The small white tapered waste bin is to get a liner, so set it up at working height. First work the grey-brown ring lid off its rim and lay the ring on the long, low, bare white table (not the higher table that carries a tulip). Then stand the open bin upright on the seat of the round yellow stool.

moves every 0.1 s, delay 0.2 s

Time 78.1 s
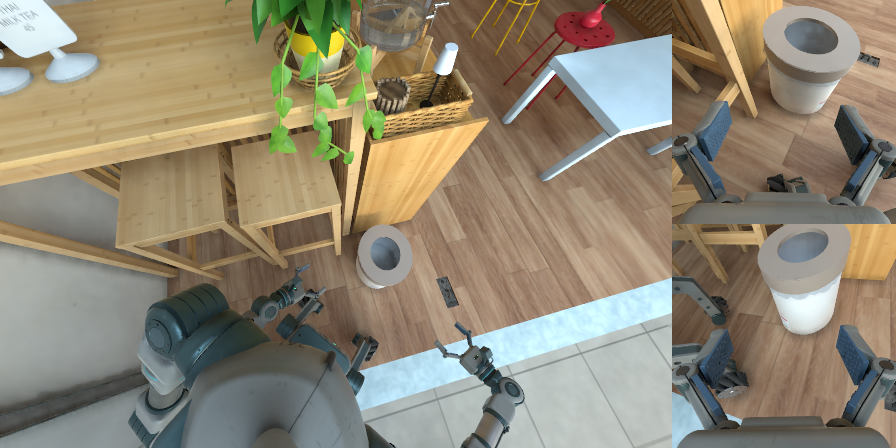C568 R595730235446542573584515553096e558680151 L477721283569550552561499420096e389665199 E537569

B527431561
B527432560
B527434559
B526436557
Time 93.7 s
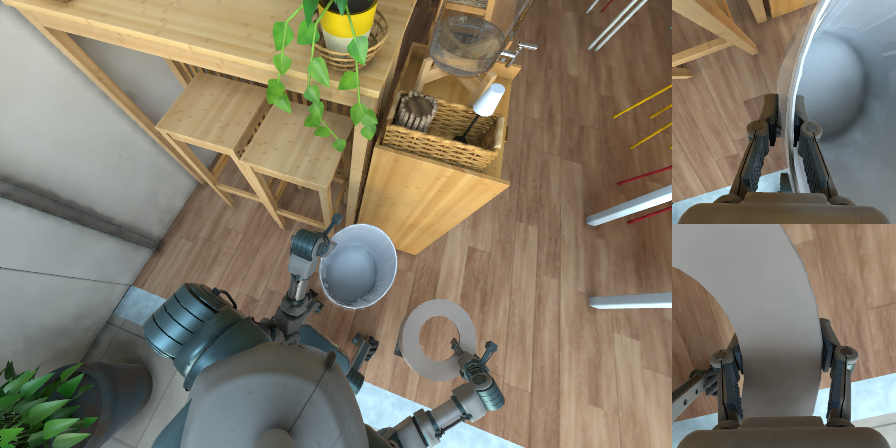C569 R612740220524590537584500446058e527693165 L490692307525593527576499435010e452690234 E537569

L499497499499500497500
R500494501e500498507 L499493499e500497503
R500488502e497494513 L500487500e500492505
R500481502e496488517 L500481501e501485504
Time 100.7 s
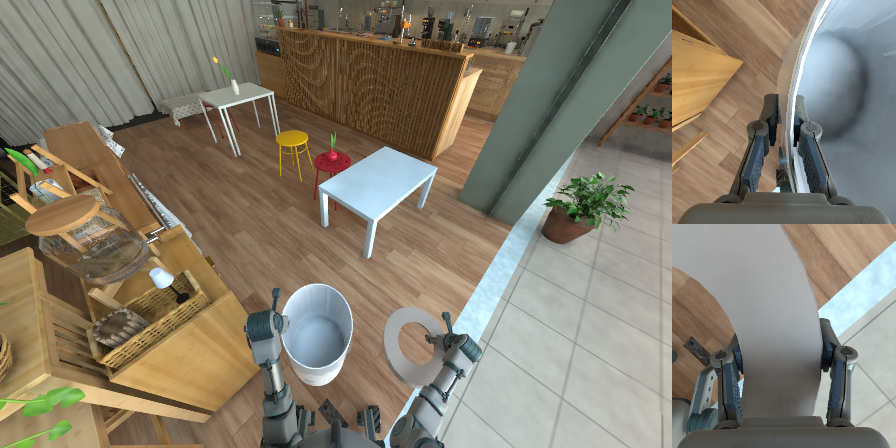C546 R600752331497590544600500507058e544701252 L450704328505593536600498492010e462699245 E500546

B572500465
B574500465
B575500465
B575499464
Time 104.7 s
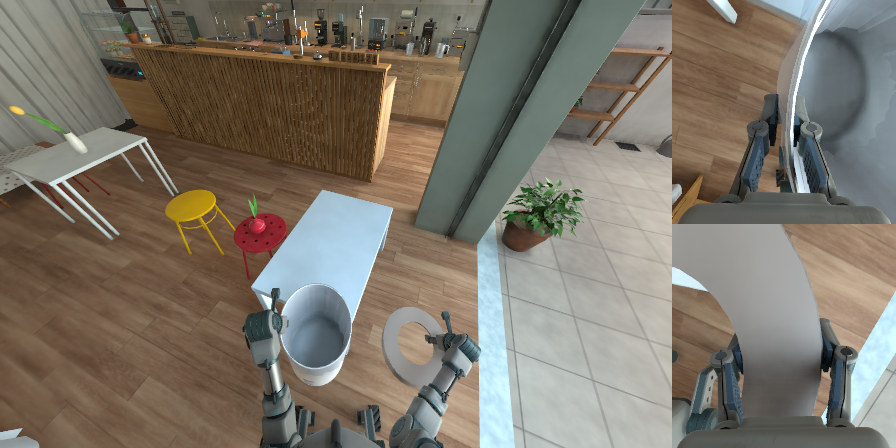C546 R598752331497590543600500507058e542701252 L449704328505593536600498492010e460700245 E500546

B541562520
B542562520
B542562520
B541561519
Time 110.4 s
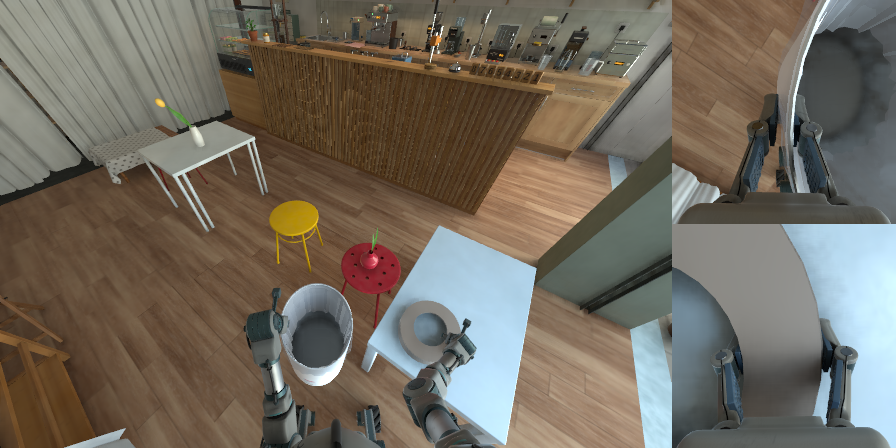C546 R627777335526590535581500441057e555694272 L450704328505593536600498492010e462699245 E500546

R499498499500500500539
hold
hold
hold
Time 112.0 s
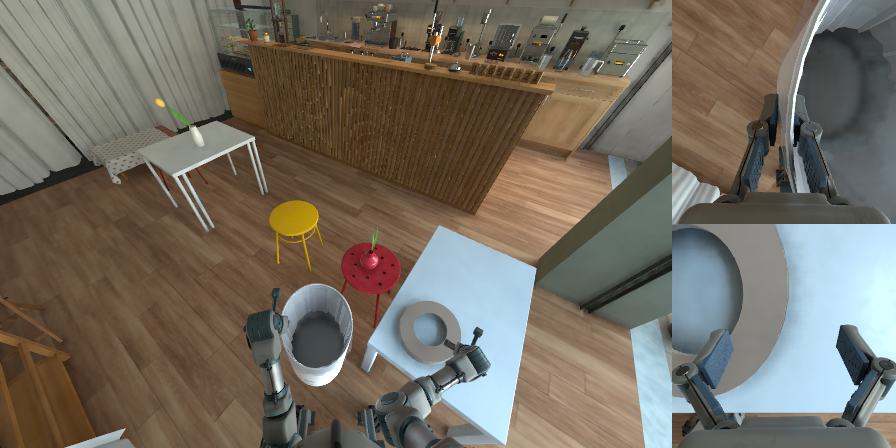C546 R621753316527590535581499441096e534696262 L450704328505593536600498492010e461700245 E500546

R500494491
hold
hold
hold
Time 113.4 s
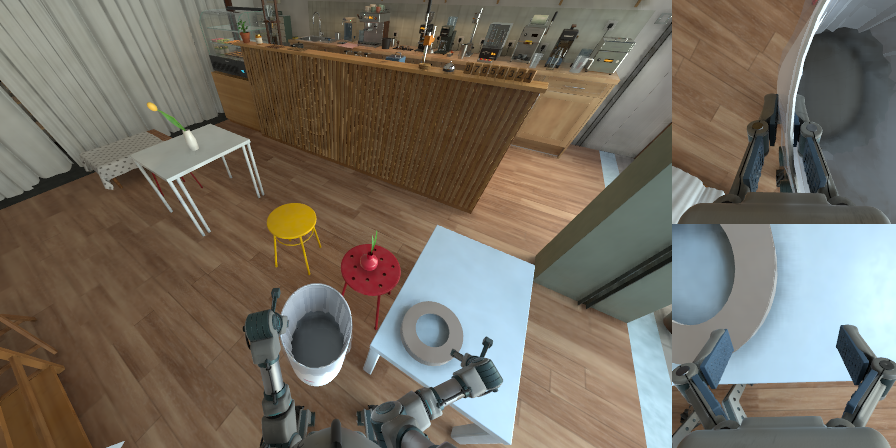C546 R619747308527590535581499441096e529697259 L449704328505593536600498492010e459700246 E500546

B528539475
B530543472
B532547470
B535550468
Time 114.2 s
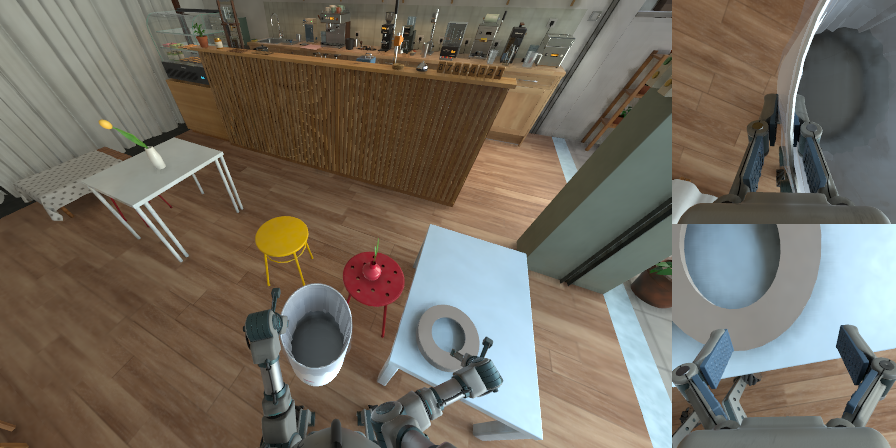C546 R620747308527590535581499441096e530697259 L449704328505593536600498492010e460700246 E500546

B542559461
B543561461
B544561461
B544561461
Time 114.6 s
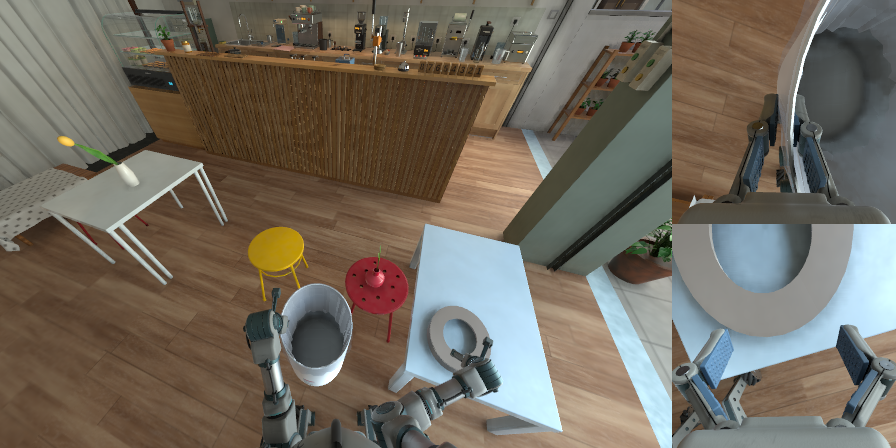C546 R621747308527590535581499441096e531697259 L450704328505593536600498492010e461700246 E500546

B543561461
B542560461
B542559461
B541557463
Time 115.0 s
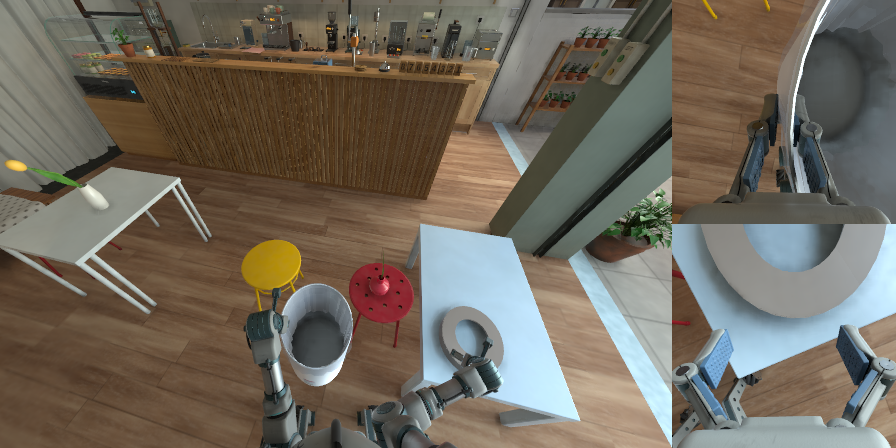C546 R621747308527590535581499441096e532697259 L450704328505593536600498492010e462699245 E500546

B539555464
B537553466
B535551467
B533548469
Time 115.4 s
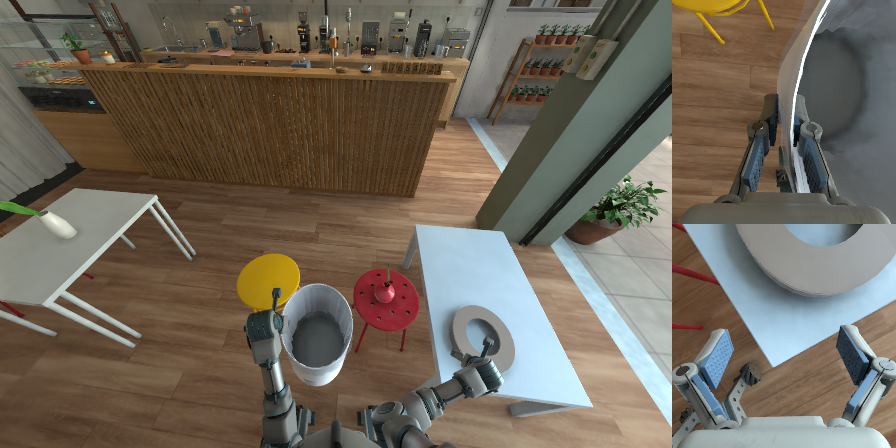C546 R621747307527590535581499441096e532697259 L451704328505593536600497492010e462699245 E500546

B531544471
B529541474
B526537477
B522533479
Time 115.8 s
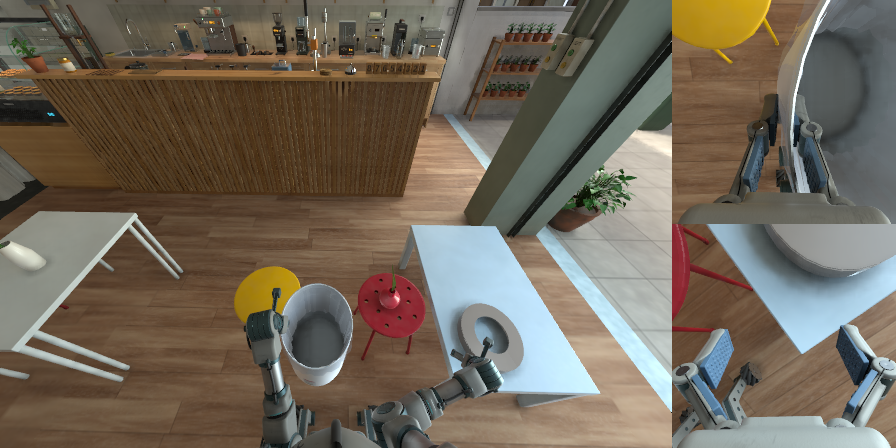C546 R622746307527590535581499441096e533697259 L451704328505593536600497492010e463699245 E500546

B519528482
B516524485
B513519488
B510514491
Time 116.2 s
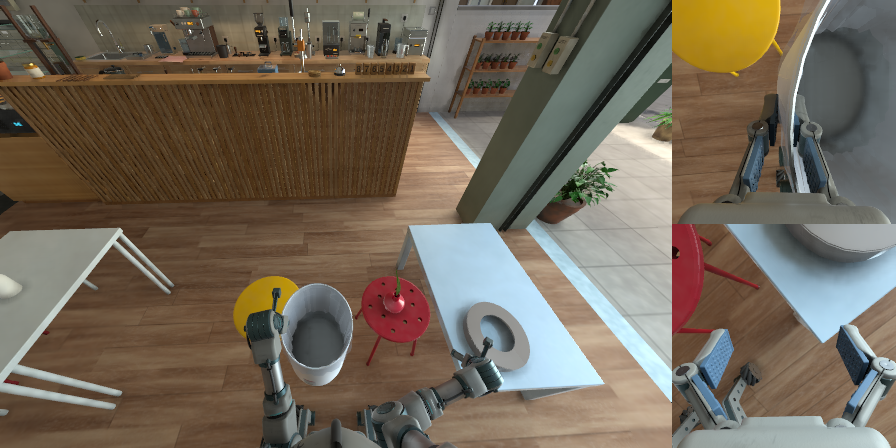C546 R622746307527590535581499441096e533697259 L451704328505593536600497492010e463699245 E500546

B507509494
hold
hold
hold
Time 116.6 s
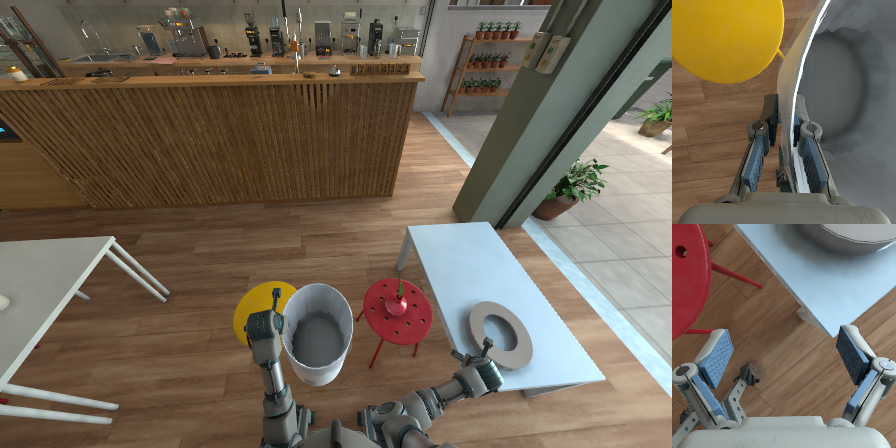C546 R622746307527590535581499441096e533697259 L451704328505593536600497492010e463699245 E500546

L492498504500498498500
L479500510500496498500
L467502516501494498500
L459503520501493499500e481500520
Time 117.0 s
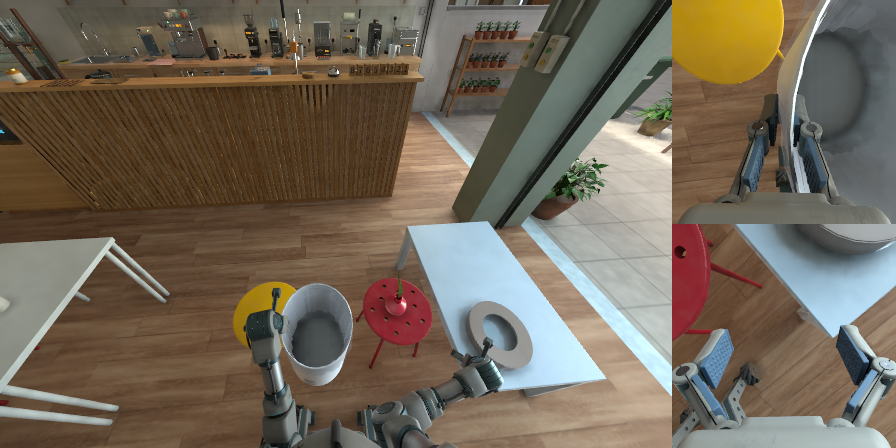C546 R621747308527590535581499441096e532697259 L449704329505593536600497493010e461699246 E500546

L455503522501492498500e477500522
L454503522501492498500
L455503522502492498500
L455502522502492499500e486494525
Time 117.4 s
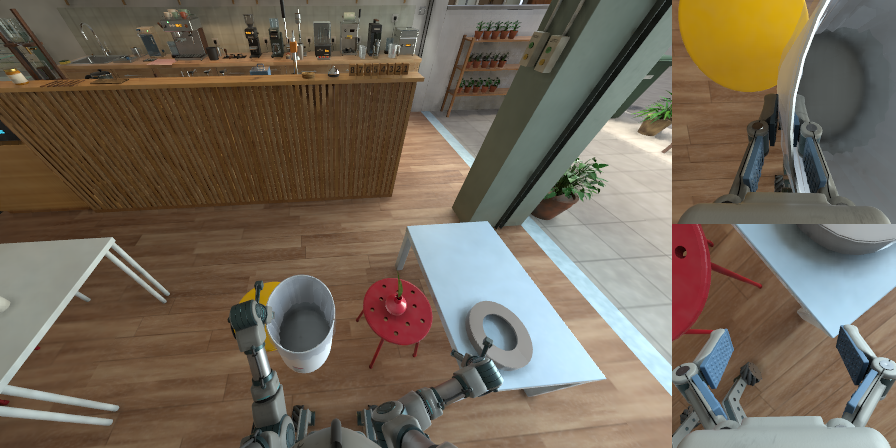C546 R621747308527590535581499441096e532697259 L433707338503593537600496503010e454699254 E500546

L455502522501492499500e490491527
L456502523501492498500e493488530
L456502523502492498500e491487530
L456503522502492498500e490485530
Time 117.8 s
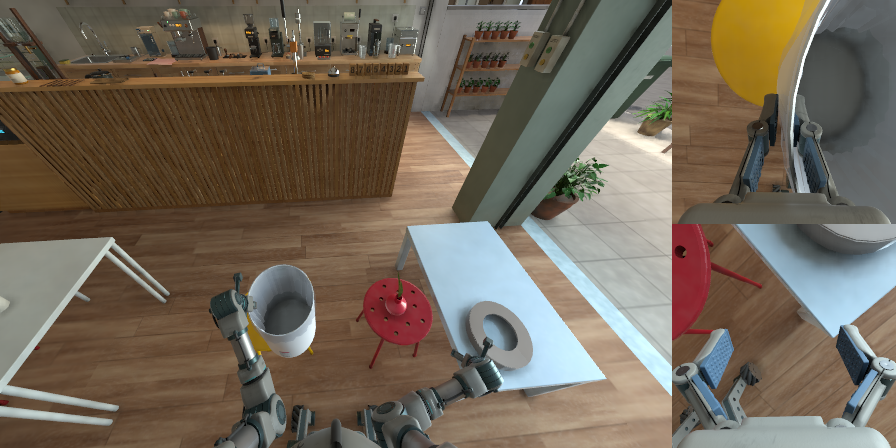C546 R621747308527590535581499441096e532697259 L414710348499592539599495514010e448697265 E500546

L456503522501491498500e490482531
L458505521501491498500e491480531
L466511517501494498500e489486522
L476517512501497498500e487493511
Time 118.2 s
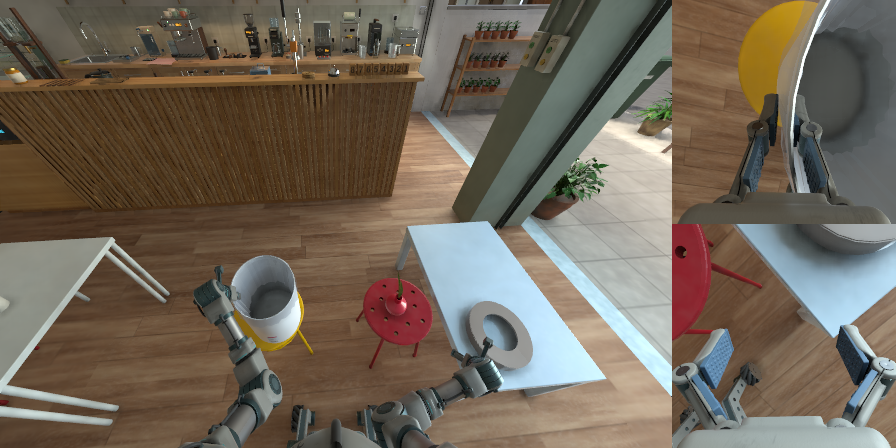C546 R621747307527590535581499441096e532697259 L395713358495592539596494527010e443690278 E500546

L487520505e491499501
L496519501
L500514499501500499500
L501509499
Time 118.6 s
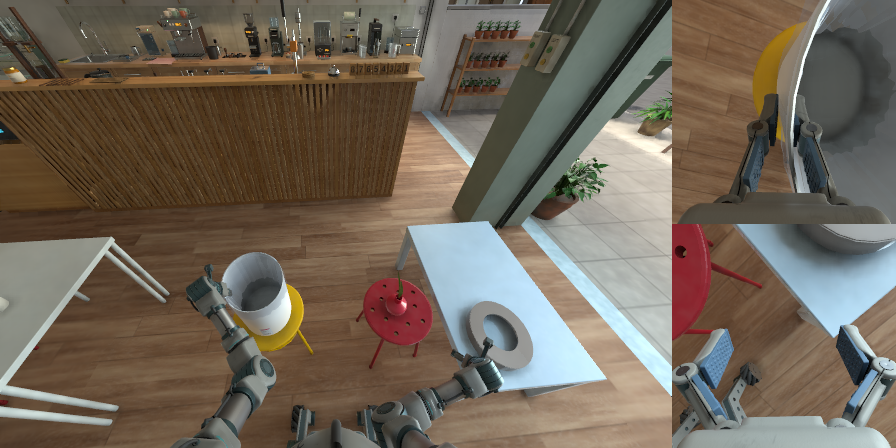C546 R621746307527590535581499441096e532697258 L384720363493592539594493533010e439687283 E500546

L501506499
L501504499
hold
L501499499
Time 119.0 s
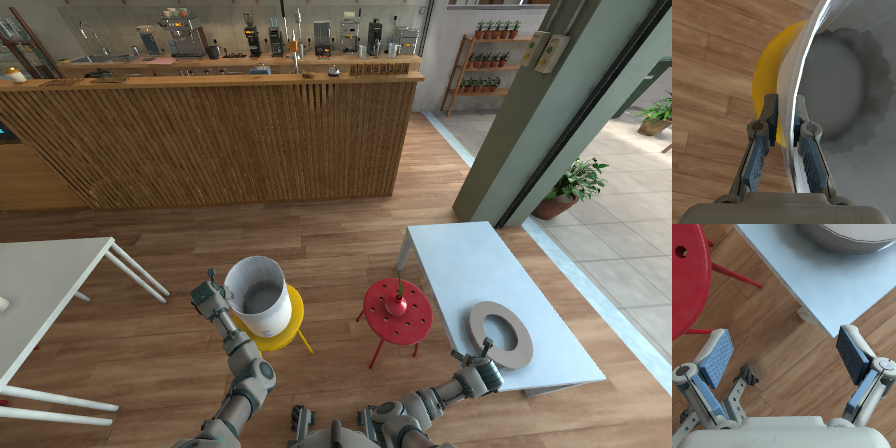C546 R621746307527590535581499441096e532697258 L384727364492591540594493533010e439688282 E500546

hold
hold
L501499499501500501540
L501499499501500501540
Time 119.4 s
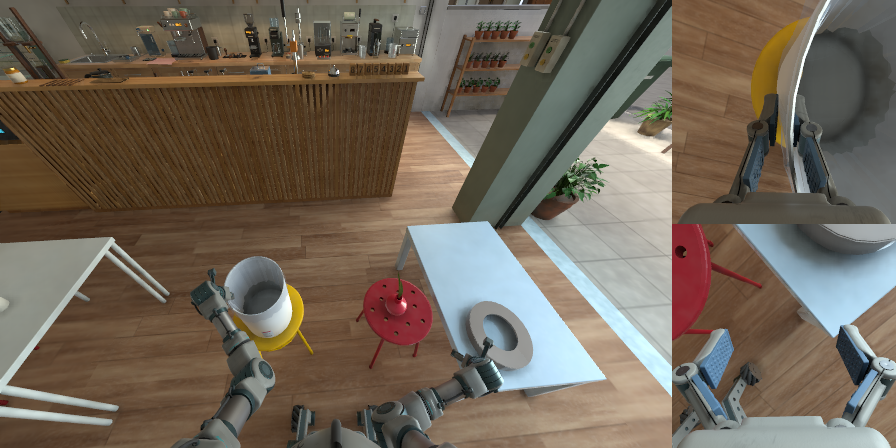C546 R621746307527590535581499441096e532697259 L384727364493592539594493533010e439687282 E500546

L500499499501500500540
L500498499501500500539
hold
hold
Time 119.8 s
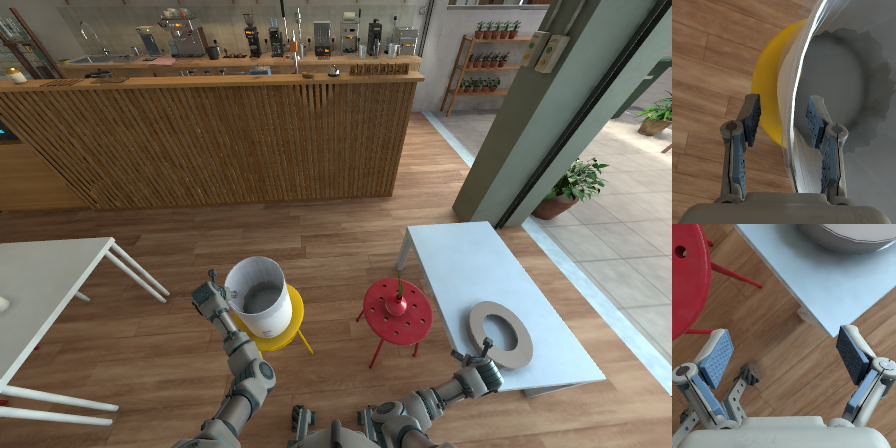C546 R621746307527590535581499441096e532697259 L384728364492591540594493533056e439688282 E500546

L501494497
L502486493
L502476489
L503467485
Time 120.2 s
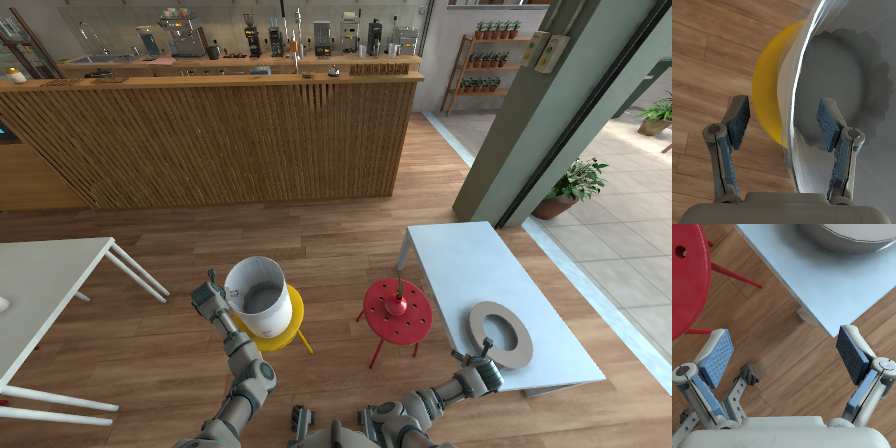C546 R621746307527590535581499441096e532697259 L384726363492591540594493533066e439688281 E500546

L503462481
L503461476e502501498
L502465469
L501471461
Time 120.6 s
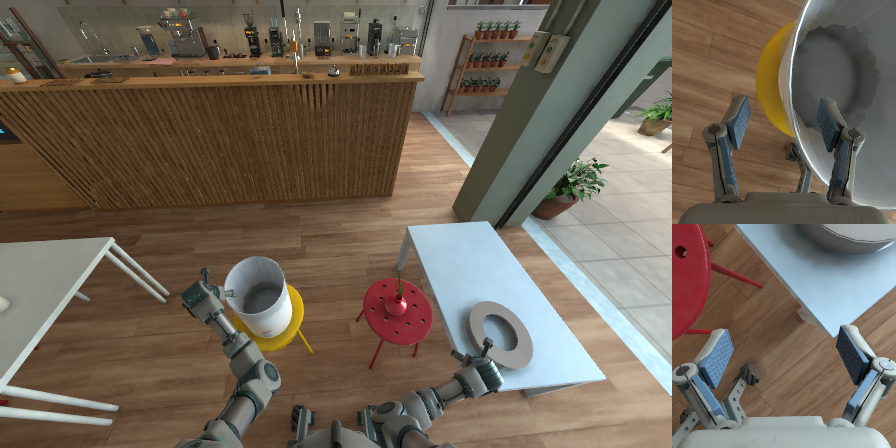C546 R621746307527590535581499441096e532697259 L385712356492591541594494533066e442688281 E500546

L501478460
L500483467499500499500
L500489479
L500495490
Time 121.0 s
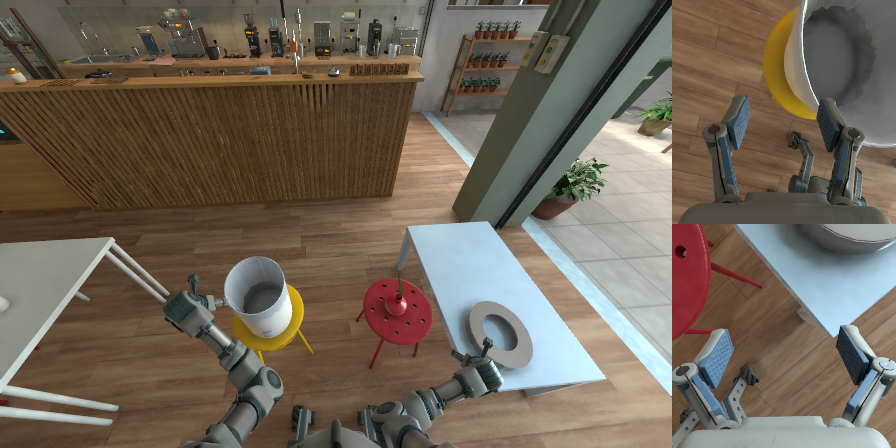C546 R621747308527590535581499441096e532697259 L385701341492591541594494533066e444691277 E500546

hold
hold
hold
hold
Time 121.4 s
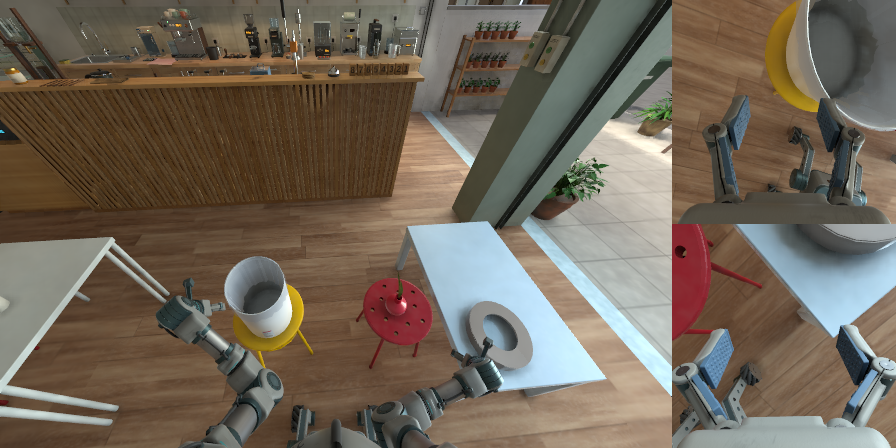C546 R621747308527590535581499441096e532697259 L385700338493591540594493533066e445691276 E500546

hold
hold
hold
hold
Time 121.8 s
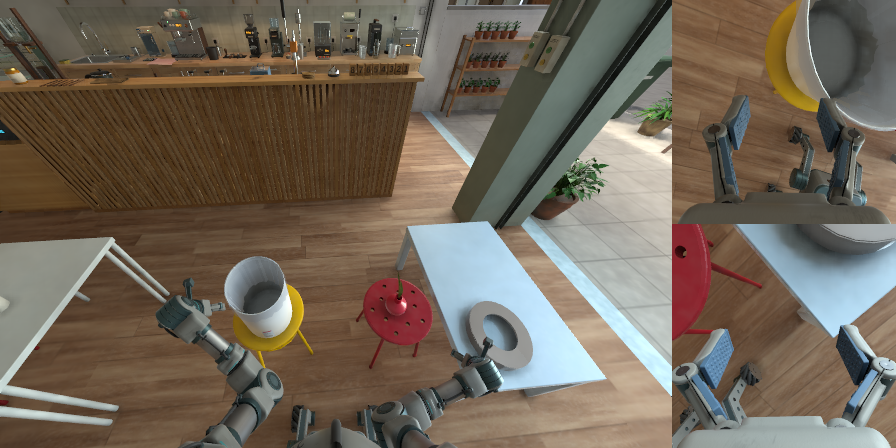C546 R621747308527590535581499441096e532697259 L385700338493591540594493533066e444691276 E500546

hold
hold
hold
hold
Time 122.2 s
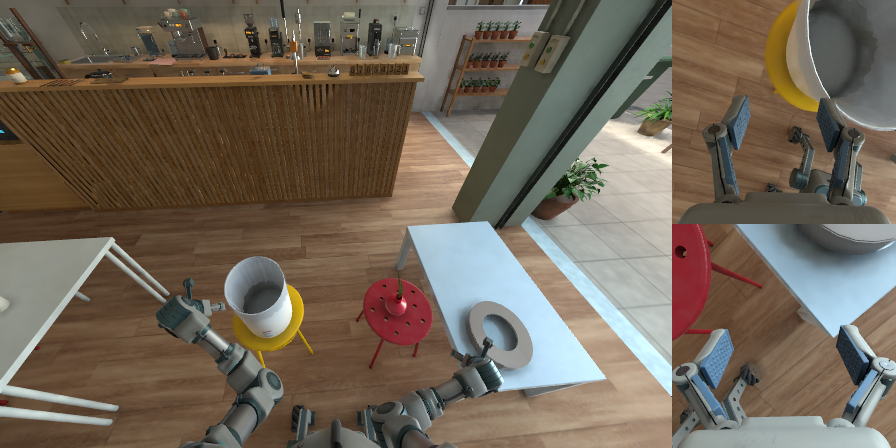C546 R621747308527590535581499441096e532697259 L385700338493591540594493533066e444691276 E500546

done
